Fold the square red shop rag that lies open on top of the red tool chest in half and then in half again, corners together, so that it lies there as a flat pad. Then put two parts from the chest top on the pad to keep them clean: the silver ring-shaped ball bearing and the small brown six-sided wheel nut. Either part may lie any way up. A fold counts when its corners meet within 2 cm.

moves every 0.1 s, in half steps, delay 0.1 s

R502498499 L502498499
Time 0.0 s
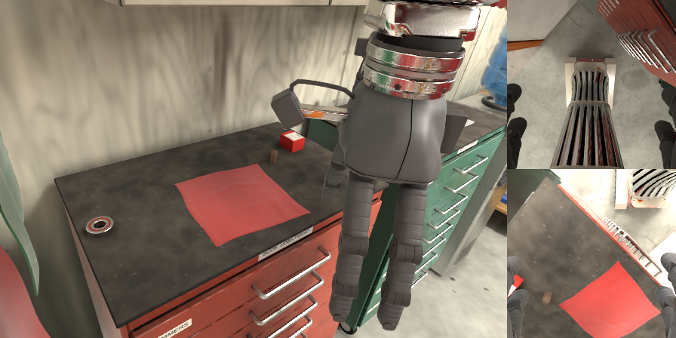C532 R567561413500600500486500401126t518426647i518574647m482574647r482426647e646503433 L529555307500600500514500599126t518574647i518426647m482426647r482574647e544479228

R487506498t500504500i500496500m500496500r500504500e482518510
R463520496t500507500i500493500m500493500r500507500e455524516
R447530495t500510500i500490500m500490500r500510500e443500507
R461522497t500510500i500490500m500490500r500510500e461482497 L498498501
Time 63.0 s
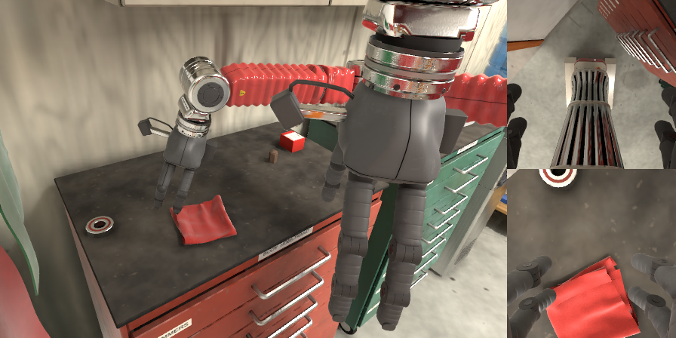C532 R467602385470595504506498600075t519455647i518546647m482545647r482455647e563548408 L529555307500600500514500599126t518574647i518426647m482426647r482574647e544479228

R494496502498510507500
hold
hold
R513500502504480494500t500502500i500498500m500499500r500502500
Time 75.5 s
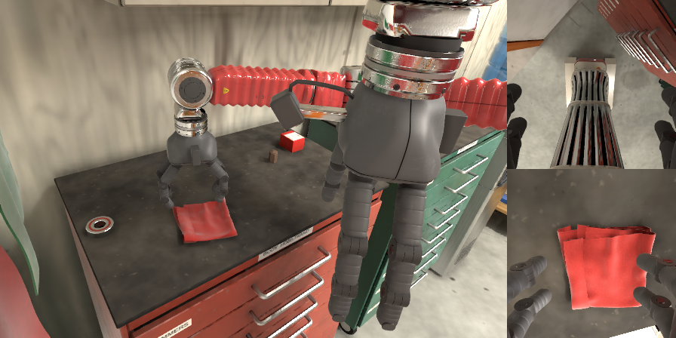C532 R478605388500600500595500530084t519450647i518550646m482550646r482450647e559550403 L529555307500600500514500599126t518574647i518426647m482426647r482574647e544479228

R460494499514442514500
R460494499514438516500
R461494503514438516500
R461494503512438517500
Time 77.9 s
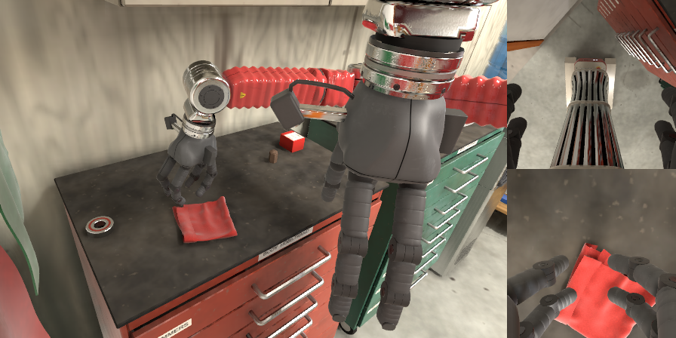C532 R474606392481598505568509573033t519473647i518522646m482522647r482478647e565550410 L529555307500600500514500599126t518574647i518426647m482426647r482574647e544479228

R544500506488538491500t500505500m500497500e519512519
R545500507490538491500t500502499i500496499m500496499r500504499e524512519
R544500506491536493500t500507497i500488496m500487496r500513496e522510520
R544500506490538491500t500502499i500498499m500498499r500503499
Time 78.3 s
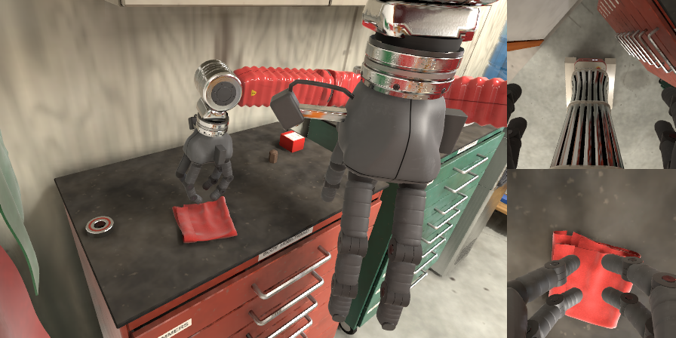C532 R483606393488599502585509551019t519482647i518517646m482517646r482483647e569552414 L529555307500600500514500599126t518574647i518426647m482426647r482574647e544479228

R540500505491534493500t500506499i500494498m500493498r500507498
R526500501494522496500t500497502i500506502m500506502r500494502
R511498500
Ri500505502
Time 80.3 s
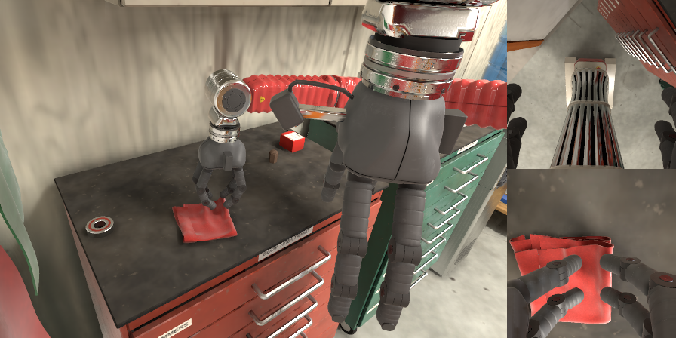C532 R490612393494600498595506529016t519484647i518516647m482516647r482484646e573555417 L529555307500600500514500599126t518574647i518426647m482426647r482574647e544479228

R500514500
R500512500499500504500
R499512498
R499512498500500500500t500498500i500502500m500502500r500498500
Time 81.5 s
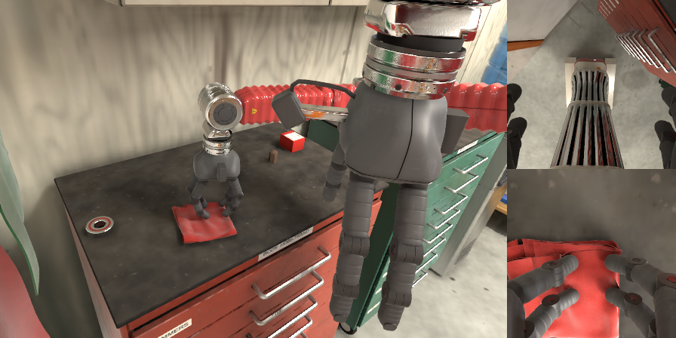C532 R488617393497600499596503529025t519481646i518521646m482522646r482478646e570557414 L529555307500600500514500599126t518574647i518426647m482426647r482574647e544479228

R495500498t500489501i500512501m500509500r500495500
R495500498t500491502i500509502m500507501
R495500498502500499500t500489501i500511501m500509501r500494500
R495500498t500492500i500509501m500507501
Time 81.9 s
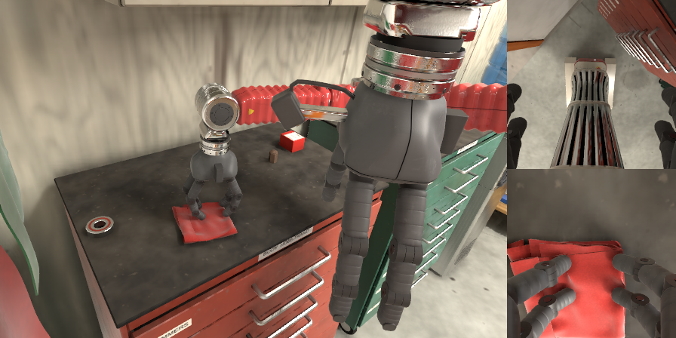C532 R487617392497600499596503529041t519472646i518529646m482529646r482475646e569557412 L529555307500600500514500599126t518574647i518426647m482426647r482574647e544479228

Rt500491499i500511500m500509500r500494500
R497500499t500497500i500509500m500509500r500495500
R500494500498500501500t500501500r500496500
R500486500499500503500t500502500m500503500r500502500
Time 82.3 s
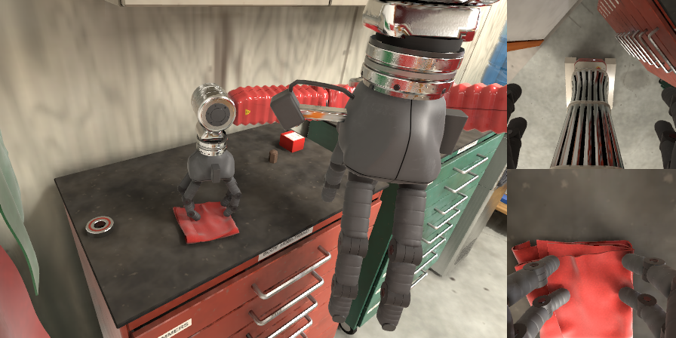C532 R486617392497600500596503529060t519462646i518538646m482536646r482469646e567556411 L529555307500600500514500599126t518574647i518426647m482426647r482574647e544479228

R500470500500500500500i500496500m500498500r500497500
R497458499501498497500t500501500i500497500r500502500
R492446496501494497500t500499500i500498500m500499500r500499500
R486446496503488501500t500495500i500502500m500503500r500494500
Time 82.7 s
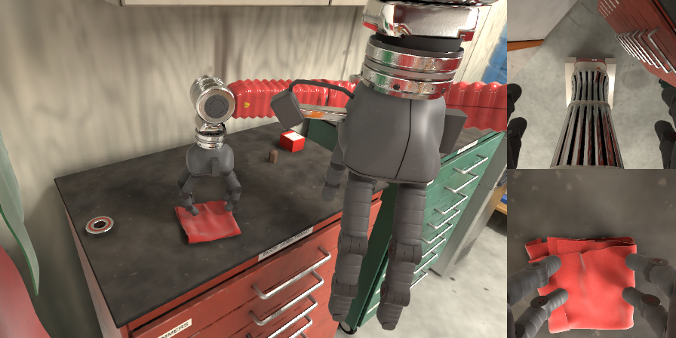C532 R485612392498600500595502530059t519464646i518539646m482538646r482467646e567554411 L529555307500600500514500599126t518574647i518426647m482426647r482574647e544479228

R473462497506470506500t500493500i500504500m500505500r500489500
R460484495510454511500t500494500i500504500
R451492494514444514500
R447496493514440516500
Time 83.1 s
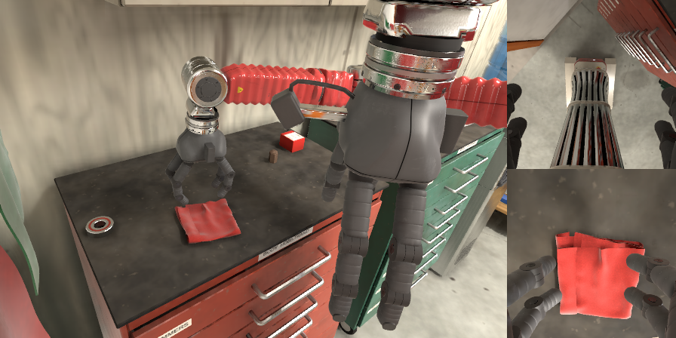C532 R479605391494600503587504548067t519458646i518541647m482542646r482460647e563550408 L529555307500600500514500599126t518574647i518426647m482426647r482574647e544479228

R447496495514442516500
R447494495514442514500
R449494495514442514500
R449496493514442514500
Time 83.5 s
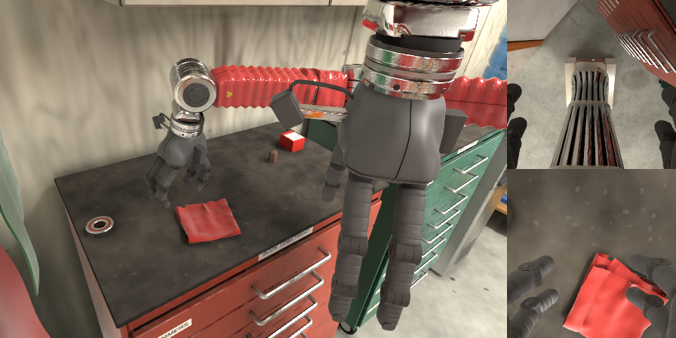C532 R467605390481598507559505581069t519457646i518543646m482542646r482457646e559549403 L529555307500600500514500599126t518574647i518426647m482426647r482574647e544479228

R447496495514440516500
R452496496512444515500
R470496500508466510500
R489496500504486505500
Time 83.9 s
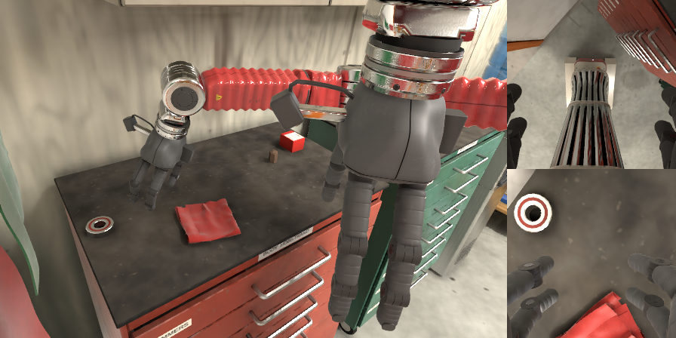C532 R456604389469595506520501598069t519457646i518543646m482542646r482457646e556548399 L529555307500600500514500599126t518574647i518426647m482426647r482574647e544479228

R502496499501498502500
hold
R497496499499500503500
R473496482501500515500
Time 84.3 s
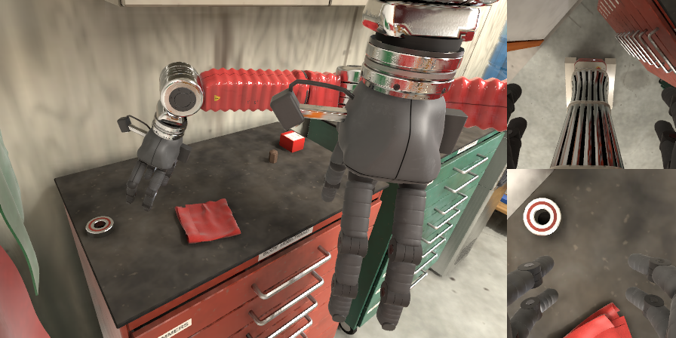C532 R454604389466594505514500599069t519457646i518543646m482542646r482457646e556548399 L529555307500600500514500599126t518574647i518426647m482426647r482574647e544479228

R446494466503500527500
R432494456506500534500
R429494455506500536500
R432494456506500534500
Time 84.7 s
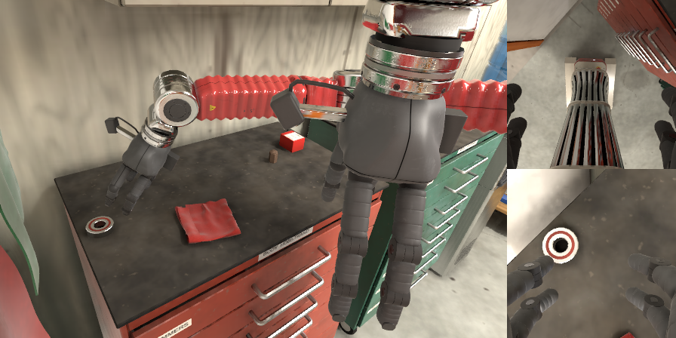C532 R444603383452587507514500599070t519457646i518543646m482542646r482457646e553550394 L529555307500600500514500599126t518574647i518426647m482426647r482574647e544479228

R435494461505500532500
R459494474504500522500
hold
R500496500
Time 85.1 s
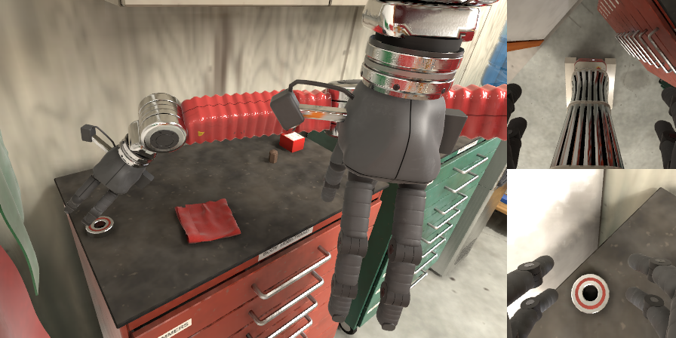C532 R431603376435575509514500599070t519457646i518543646m482542646r482457646e550552386 L529555307500600500514500599126t518574647i518426647m482426647r482574647e544479228

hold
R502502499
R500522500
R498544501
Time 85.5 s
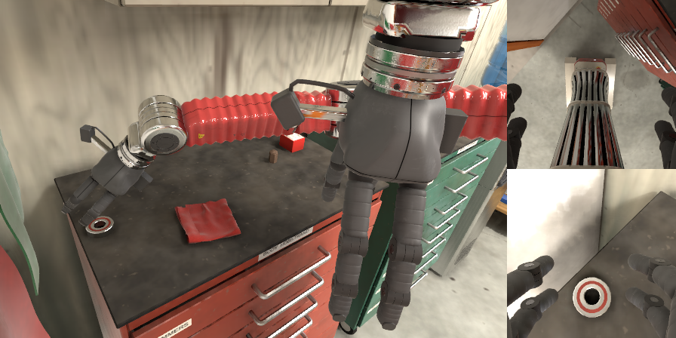C532 R430603376434575510514500599070t519457646i518543646m482542646r482457646e550552386 L529555307500600500514500599126t518574647i518426647m482426647r482574647e544479228

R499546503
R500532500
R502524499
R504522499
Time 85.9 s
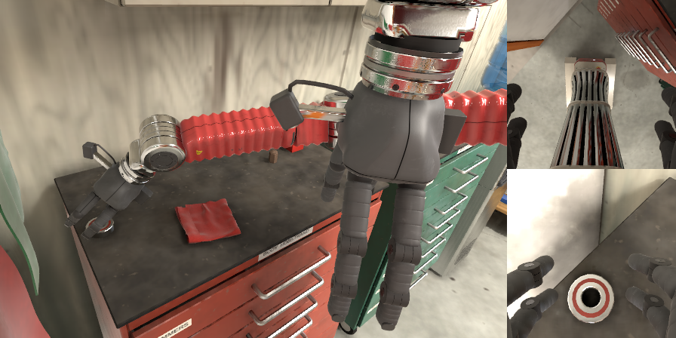C532 R430612376434575510514500599070t519457646i518543646m482542646r482457646e549556382 L529555307500600500514500599126t518574647i518426647m482426647r482574647e544479228

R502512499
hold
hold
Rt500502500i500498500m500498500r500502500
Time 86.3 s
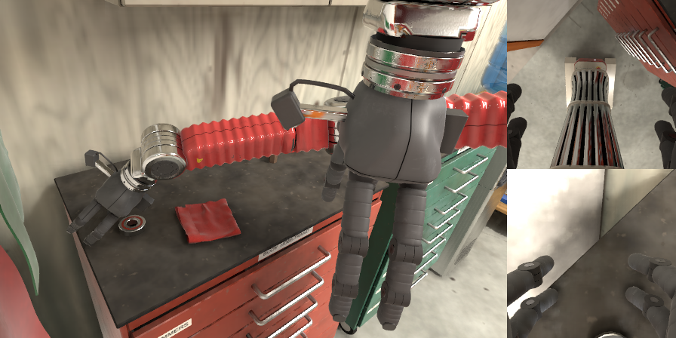C532 R430615376434575509514500599069t519457646i518543646m482542646r482458646e549557381 L529555307500600500514500599126t518574647i518426647m482426647r482574647e544479228

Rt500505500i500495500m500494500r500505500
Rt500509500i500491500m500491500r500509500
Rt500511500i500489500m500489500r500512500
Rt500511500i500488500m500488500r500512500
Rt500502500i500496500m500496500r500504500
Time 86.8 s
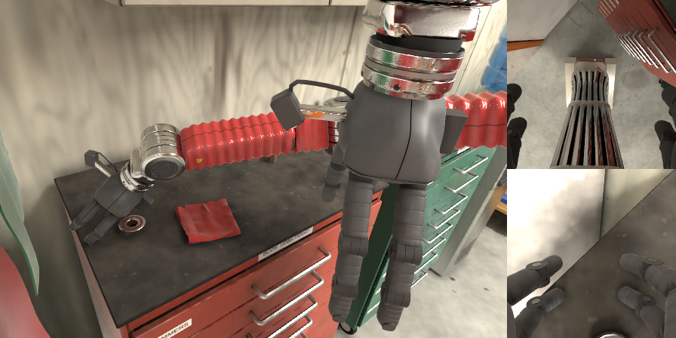C532 R430615376434575509514500599050t519467647i518534647m482533646r482466646e549557381 L529555307500600500514500599126t518574647i518426647m482426647r482574647e544479228

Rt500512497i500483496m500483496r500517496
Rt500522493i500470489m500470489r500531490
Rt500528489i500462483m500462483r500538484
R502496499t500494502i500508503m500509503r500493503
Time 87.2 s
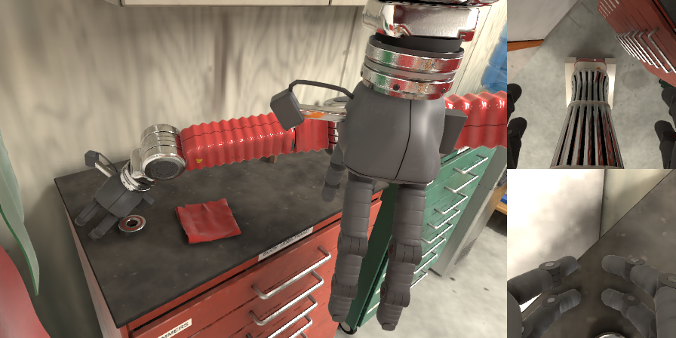C532 R430615376434575510514500599010t518485642i518511641m482511641r482488641e549558381 L529555307500600500514500599126t518574647i518426647m482426647r482574647e544479228

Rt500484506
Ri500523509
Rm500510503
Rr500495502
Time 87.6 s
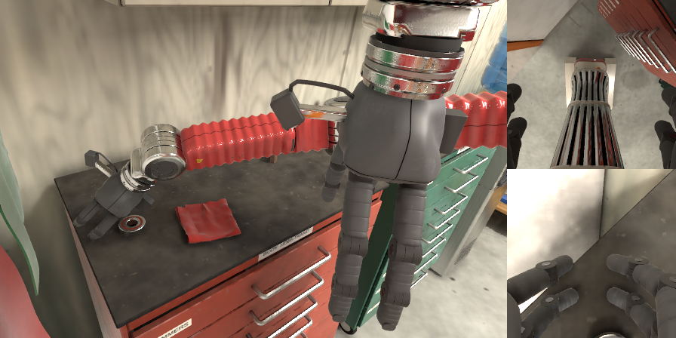C532 R430615376434575510514500599033t519475646i518524646m482524646r482477646e549558381 L529555307500600500514500599126t518574647i518426647m482426647r482574647e544479228

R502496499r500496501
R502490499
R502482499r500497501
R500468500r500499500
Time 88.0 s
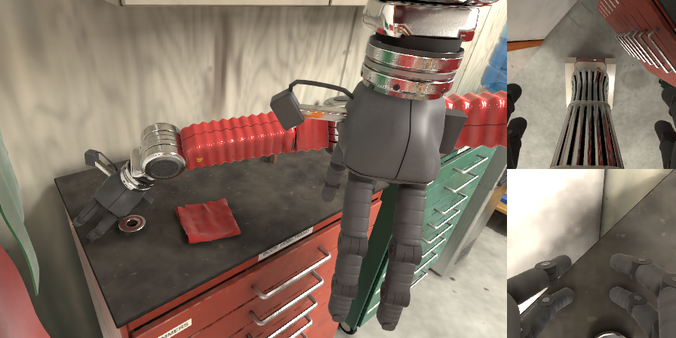C532 R430614376434575510514500599036t519474646i518526647m482526647r482473647e549557381 L529555307500600500514500599126t518574647i518426647m482426647r482574647e544479228

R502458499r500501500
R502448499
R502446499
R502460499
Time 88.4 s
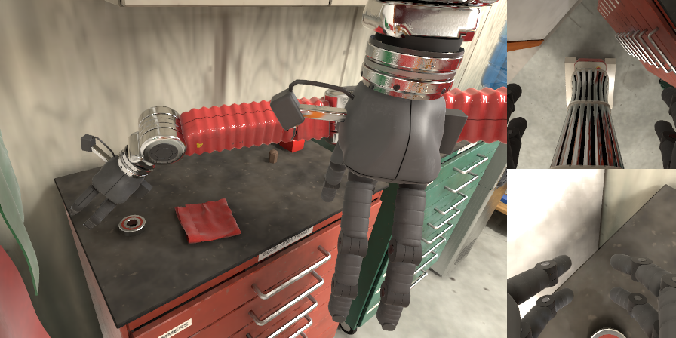C532 R430606376434575510514500599036t519474646i518526647m482526647r482474647e549554384 L529555307500600500514500599126t518574647i518426647m482426647r482574647e544479228

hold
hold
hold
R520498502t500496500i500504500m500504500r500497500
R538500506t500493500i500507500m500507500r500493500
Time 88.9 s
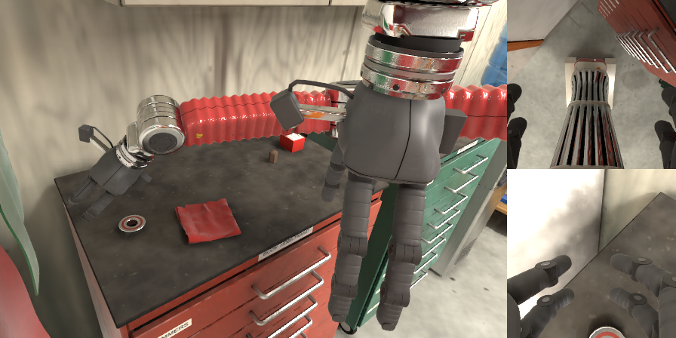C532 R430603376434575510514500599036t519474646i518526647m482526647r482474647e550552385 L529555307500600500514500599126t518574647i518426647m482426647r482574647e544479228

R548504511t500490500i500510500m500510500r500490500
R547504507t500489500i500511500m500511500r500488500
R546506505t500489500i500512500m500512500r500488500
R542506504t500492500i500509500m500509500
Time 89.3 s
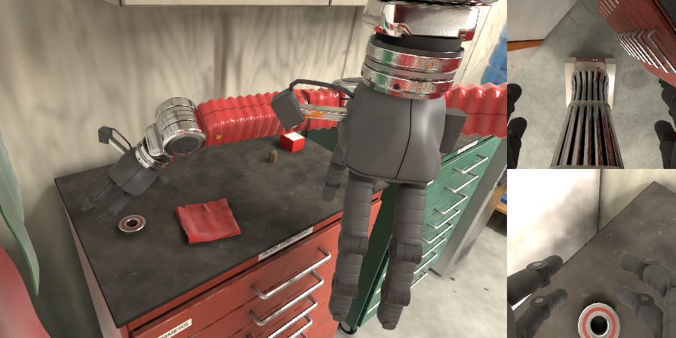C532 R438604377434574510514500599055t519464647i518535647m482535647r482465647e556554396 L529555307500600500514500599126t518574647i518426647m482426647r482574647e544479228

R533512503
R520520503
R511526500
R504524499
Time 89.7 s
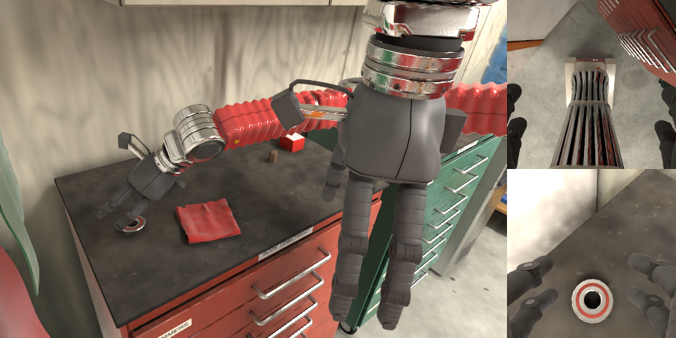C532 R445607378434575510514500599071t519457647i518543647m482543647r482457647e560556403 L529555307500600500514500599126t518574647i518426647m482426647r482574647e544479228

R502512499
R502502499
hold
hold
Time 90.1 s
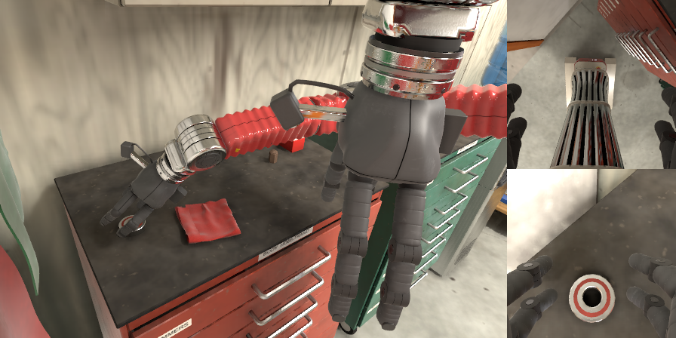C532 R445611378434575510514500599071t519456646i518543647m482543647r482457647e560557402 L529555307500600500514500599126t518574647i518426647m482426647r482574647e544479228

R500506500
R500516500
R502520499
R503514501
R502506499
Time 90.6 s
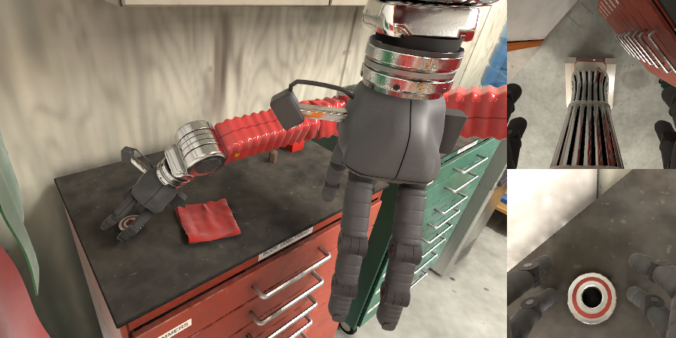C532 R445614378434575510514500599071t519456646i518543647m482543647r482457647e560559401 L529555307500600500514500599126t518574647i518426647m482426647r482574647e544479228

R502502499
Rr500499500
Rt500502500i500498500m500498500r500502500
Rt500505500i500495500m500495500r500505500
Rt500509500i500491500m500491500r500508500
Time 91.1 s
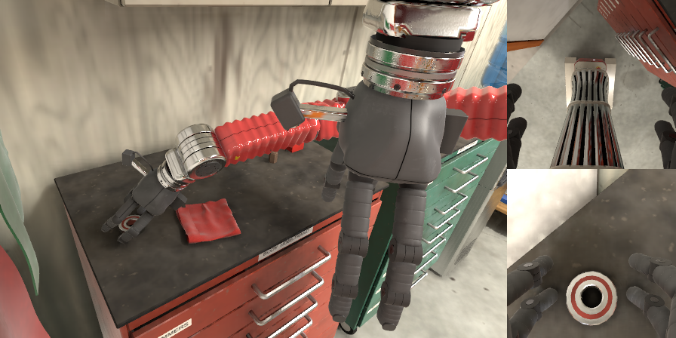C532 R445615378434575509514500599070t519457647i518543647m482543647r482457647e560559401 L529555307500600500514500599126t518574647i518426647m482426647r482574647e544479228

Rt500511500i500489500m500489500r500512500
Rt500511500i500488500m500488500r500512500
Rt500505500i500494500m500490500r500512500
Rt500505500i500495500m500495500r500505500
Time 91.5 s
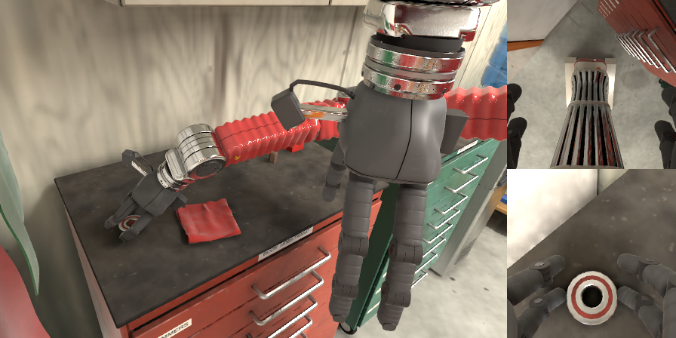C532 R445615378434575509514500599046t519470647i518531647m482532647r482467647e560559401 L529555307500600500514500599126t518574647i518426647m482426647r482574647e544479228

Ri500496499m500495499r500504499
Rt500511497i500483495m500482495r500517495
Rt500519493i500472489m500469489r500531489
Rt500520492i500471488m500465486r500535487
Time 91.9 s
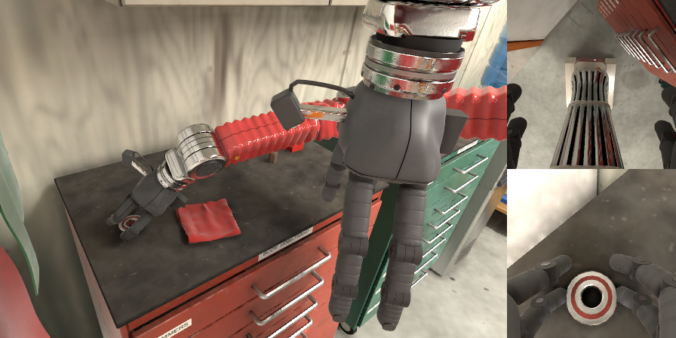C532 R445615378434575509514500599028t518477645i518521644m482531646r482468646e560559401 L529555307500600500514500599126t518574647i518426647m482426647r482574647e544479228

Rt500510497i500486495m500471490r500530491
R502496499t500486506i500521509m500496501r500506501
R502490499m500495501r500507501
R502482499m500494500r500508500
